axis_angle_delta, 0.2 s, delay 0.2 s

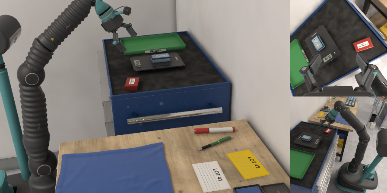R 483 40 1104, 53 -7 -85, -51 -83 -25, 96. Camera 361 -1412 1605, 10 88 -45, 99 -15 -6

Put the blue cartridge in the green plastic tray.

position: 3.5 4.8 -0.4; rotation: -0.44 -0.05 0.90 16.0
